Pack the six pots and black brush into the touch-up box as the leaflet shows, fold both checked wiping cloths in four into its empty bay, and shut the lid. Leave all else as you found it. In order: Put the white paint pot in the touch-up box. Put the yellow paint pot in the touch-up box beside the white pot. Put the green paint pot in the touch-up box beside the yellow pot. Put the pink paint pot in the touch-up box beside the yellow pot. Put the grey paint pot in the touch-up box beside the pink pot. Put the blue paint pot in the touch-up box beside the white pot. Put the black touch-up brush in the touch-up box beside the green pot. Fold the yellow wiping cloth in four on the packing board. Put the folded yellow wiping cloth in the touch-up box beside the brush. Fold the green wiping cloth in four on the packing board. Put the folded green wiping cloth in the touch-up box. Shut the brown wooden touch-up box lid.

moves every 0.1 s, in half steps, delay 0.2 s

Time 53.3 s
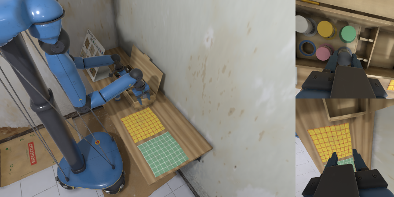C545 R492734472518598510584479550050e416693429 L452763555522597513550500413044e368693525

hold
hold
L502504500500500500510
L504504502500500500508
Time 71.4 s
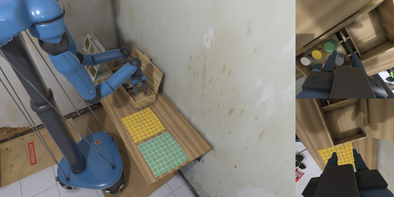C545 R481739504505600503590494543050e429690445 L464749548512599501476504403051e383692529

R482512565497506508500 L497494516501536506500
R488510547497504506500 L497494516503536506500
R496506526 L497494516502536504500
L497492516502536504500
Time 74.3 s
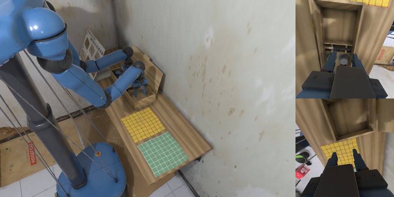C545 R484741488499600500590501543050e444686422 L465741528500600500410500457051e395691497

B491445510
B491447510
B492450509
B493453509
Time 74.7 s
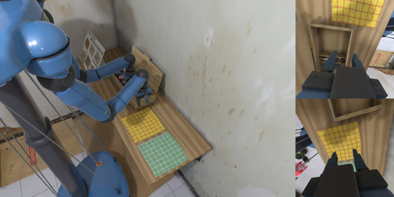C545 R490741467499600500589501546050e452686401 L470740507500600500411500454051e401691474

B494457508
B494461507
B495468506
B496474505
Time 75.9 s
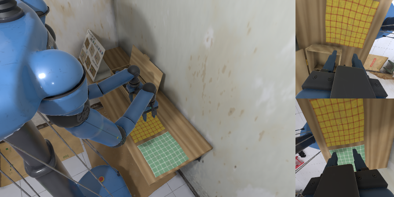C545 R499741443499600500587501549050e462686376 L477741482500600500413500451051e407691446

hold
hold
hold
hold
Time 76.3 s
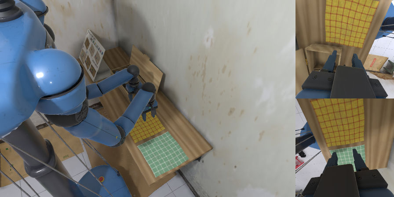C545 R498741443500600500587501549050e461686376 L476740482500600500413500451051e407691446

R502504504
R500510504e494516479 L500510504e493508491
R500524504e494530479 L498524504e493522491
R500538504e494544479 L500540504e493536491
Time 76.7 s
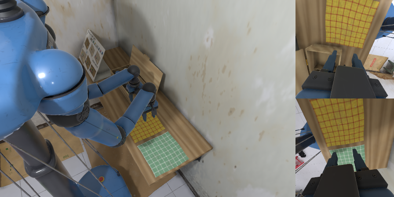C545 R498741443499600500587501549050e461686376 L476741482500600500413500451051e407692446

R502550504e494550479 L502550502e493542491
R504556504e494550479 L504554502e493544491
R504552504e494550481 L502552504e493542491
R502544504e494548481 L502546504e495542492
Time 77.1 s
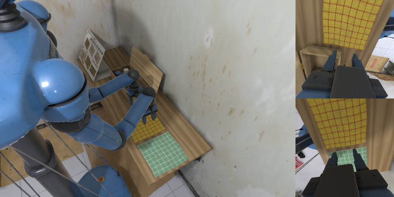C545 R498751443499600500587501549050e461695376 L476751482500600500413500451051e407700446

R500542504e494548481 L500542502e495542492
R500542504e494548481 L500540502e495542492
R500538502e494548481 L502536502e495542492
R502524502e494542481 L502526504e495536493
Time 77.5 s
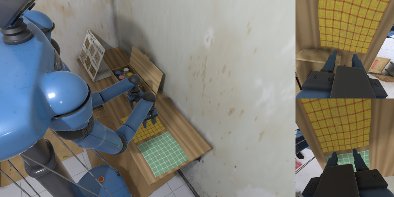C545 R498760443499600500587501549050e461704376 L476760482500600500413500451051e407709446

hold
hold
hold
R500506504
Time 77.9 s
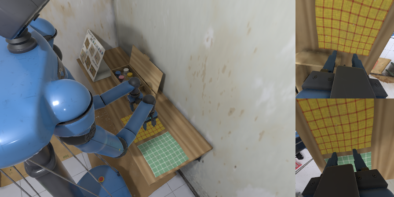C545 R498762443499600500587501549050e461708376 L476763482500600500413500451051e407713446

L502504502
R502514504 L502512502
R502530504 L502530502
R502546502 L502548500
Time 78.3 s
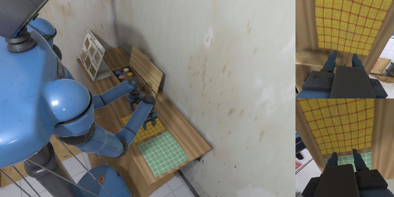C545 R498763443499600500587501549050e461708376 L476763482500600500413500451051e407713446

R502556502 L502556498
R502554502 L502554498
R502544502500502498500 L504544500
R502534502 L504532502
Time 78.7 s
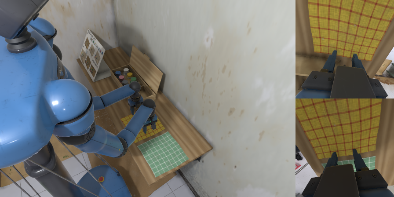C545 R498774443499600499587501549050e462708376 L476774481499600500413500451051e406713446

R500526504 L502524502
R500518504500500500460 L500518502498500500460
R502510504500500500460 L500512504498500500460
R502508502500500500490 L502508504500500500490
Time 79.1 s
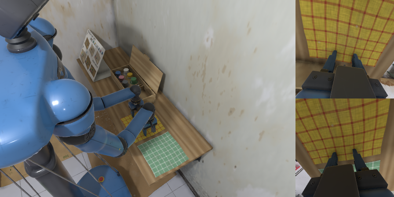C545 R498779443500600500587500549050e462708376 L477779481500600500413500451051e407713446

R502508502500500500490 L502508502500500500490
R502508502500500500490 L500508502500500500490
R502508504500500500490 L500508504500500500490
R502508504500500500495 L500508504500500502490
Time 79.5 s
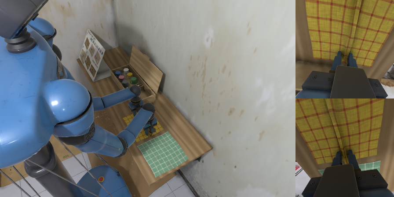C545 R498779443500600500587500549010e461708376 L477779481500600500413500451038e407713446

R502508504500500500495 L500508504500500502490
R502508502500500500495 L500508504500502500490
L500508502498500500494
L500508502498500500494
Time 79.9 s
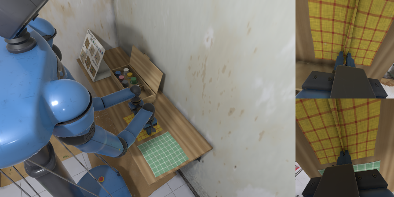C545 R498779443500600501587499549003e461708376 L477779481500600500413500451013e407713446

R502508502498500502500 L500508504500500500490
L500508504500500502490
L502508504500500502492
L502508502500500500490
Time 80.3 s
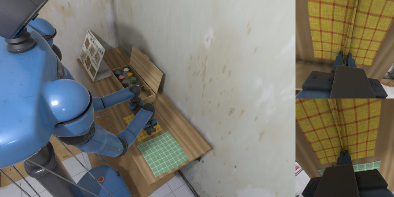C545 R498779443500600500587500549003e462708376 L477779481500600500413500451019e407713446

L500508502500500500490
L500508504500500500491
hold
hold
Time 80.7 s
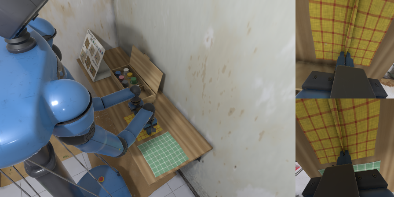C545 R498779443500600500587500549003e462708376 L477779481500600500413501451009e407713446

hold
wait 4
L500508502498500502495
hold
hold
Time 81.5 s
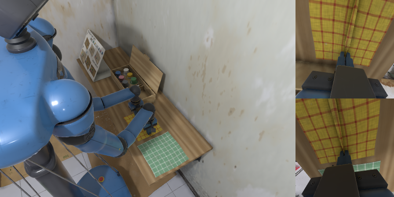C545 R498779443500600500587500549003e462708376 L477779481500600500413500451003e407713446

hold
R504486502 L501484506
R510462505 L507460511
R525446512 L521446518
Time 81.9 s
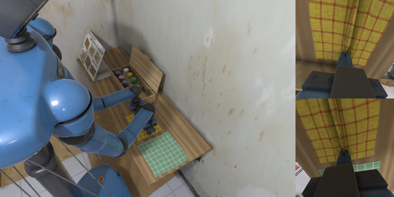C545 R498777443500600500587500549003e462708376 L477777481500600500413500451003e407713446

R538438519 L534440525
R546436526 L544436530
R552438529 L549436532
R554438529 L551436535
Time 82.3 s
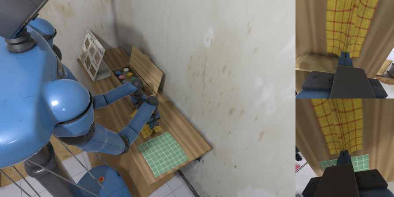C545 R505763446500600501587500549003e465705380 L483763485500600499413500451003e413711450

R546444526498500498500 L544444530502500500500
R517476510503500494500 L515476513504500496500
R487512493505500490500 L482510496507500491500
R469532483505500488500 L465530487507500489500
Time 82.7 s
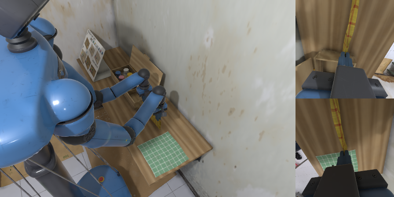C545 R513752451501600502587498549003e470701385 L491752489501600500413501451003e421708454

R464536481505500486500 L461536485507500489500
R466542481507500485500 L463542485509500485500
R468546481508500483500 L465546485512500483500
R468546481510500481500 L465546485512500483500
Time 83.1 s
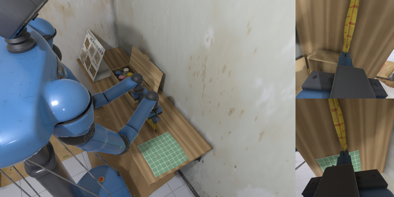C545 R505759446511599507586487549003e461708376 L483759485512599506413513452003e408713447

R466546481510500479500 L463544485512500481500
R466544481510500479500 L463542485512500479500
R466542481510500481500 L463542485512500481500
R467538483510500481500 L465538487512500481500
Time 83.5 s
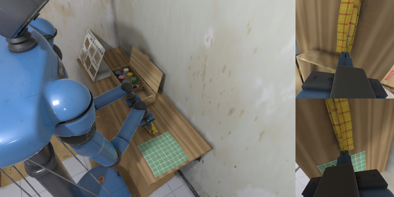C545 R498768442526596515583470547003e452713363 L476768481526596514416529454003e391715437

R471534485510500481513 L469534489510500481513
R475532486510500483500 L473530490510500483500
R481528488507500487500 L477526492509500487500
R489518493505500492500 L486518497505500492500
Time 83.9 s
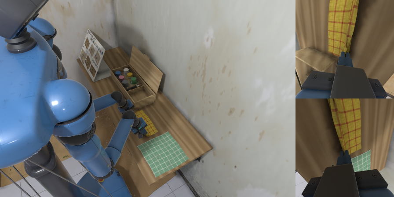C545 R491774438539590522578456544003e447715352 L469774477539590521421544456003e377714430

hold
hold
hold
L500504504500500500500
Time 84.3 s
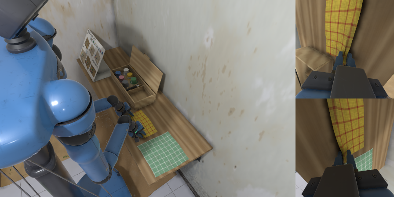C545 R489776437542588524577452543016e446715349 L467776476542588523423548457016e374713428

hold
hold
hold
hold
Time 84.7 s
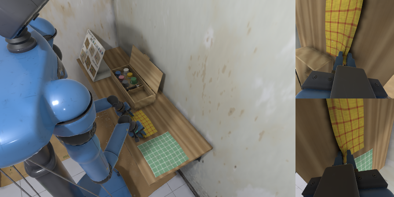C545 R489776437542588524577452543016e446715349 L467776476542588523423548457016e373713428

hold
hold
R497506506 L497506506
hold
hold
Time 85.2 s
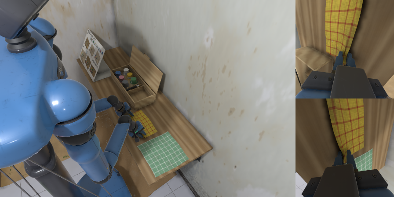C545 R489776437541588524577452543016e446715349 L467776476542588523423548457016e373713428

hold
R496494500 L496492502
R490480497 L488480499
R483466492 L482466494
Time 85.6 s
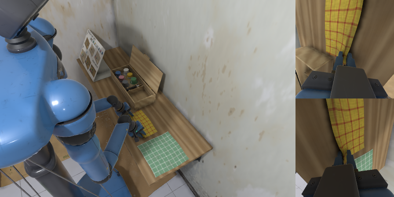C545 R489776437542588524577452543016e446715349 L467776476542588523423548457016e373713427

R481460488498500500500 L479458490500498500500
R498462474496500504500 L485464491498490502500
R522470458493502509500 L497476492494482501500
R547486446493502515500 L508488495490476503500
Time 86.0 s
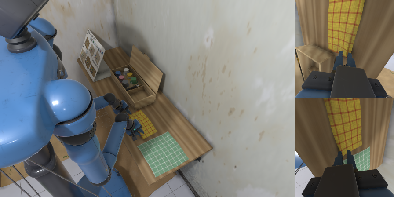C545 R485768434541588523577453543016e445715345 L463767474541588524424548456016e368712425

R564500437490500519534 L514498497488470503540
R570504434488500519500 L516504497488468503540
R570502436488502517500 L516504495488468505540
R570502436488502517500 L516504495490468505540
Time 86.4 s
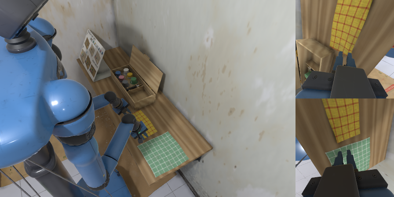C545 R496764421530594518582465545016e444715342 L464764472535590525434543438016e371713429

R570502436488500517500 L516504495490466503529
R570502434488500519500 L518504496488466503500
R570502434488502519500 L519504494488468505500
R568500436488502517500 L519504494488468505500
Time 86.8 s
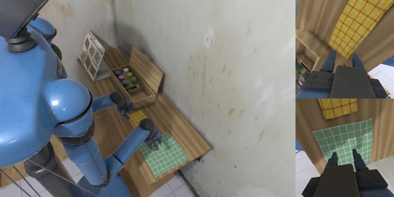C545 R512764406516598510586481547050e448715347 L468764470526593525452535420060e378714433

R563500441489500515500 L519504494488468503500
R552502452491500513500 L517504493488468503500
R537502467493500509500 L517504493488468503500
R520500484495500506500 L519502494488468503500
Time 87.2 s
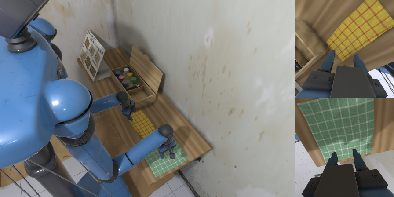C545 R526763392503600503588496548050e458714352 L472764468518596522473526407060e386715436

L519504494488468503500
L517504493488468503500
L517504493488468505500
L519502494488468505500
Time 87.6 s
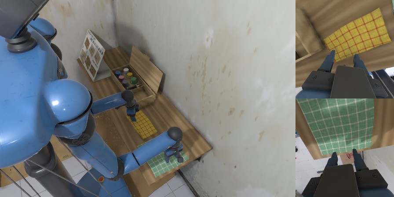C545 R529763388499600501588500548050e460714353 L476764466510598517497517402060e394715438

R502504502 L521502494490468503500
L519504492490468503500
L519504492488468503500
L519502492488468503500
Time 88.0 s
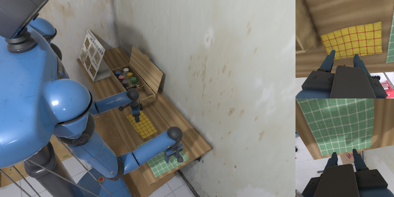C545 R529763388500600500588500548050e460714353 L480764464504599510521509403060e401715440

L517502493490470503500
L514502495492476503500
L510504497492484501500
L506504501496492500500
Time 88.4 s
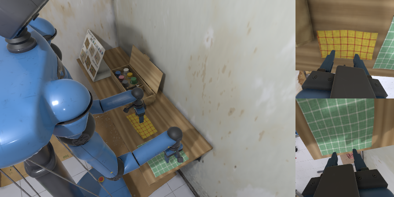C545 R529763388500600500588500548050e460714353 L483764461500600502544502410060e407714442

hold
L502502502500500500500
hold
L502506504
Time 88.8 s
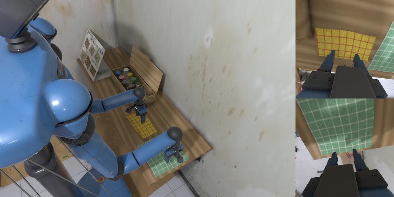C545 R529763388500600500588500548050e460714353 L484764461500600500549500413060e408713442

L501522506500498500500
L503538506500494500500
L505548507500494500500
L507550509500494500500
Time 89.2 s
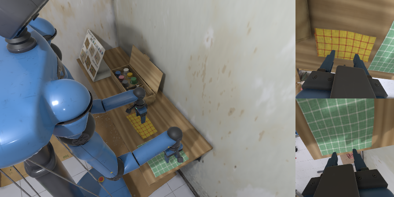C545 R529763388500600500588500548050e460714353 L485767461500600500550500413060e408713442

L505544508498494500500
L505532507
L504522504
L502518502500500500460
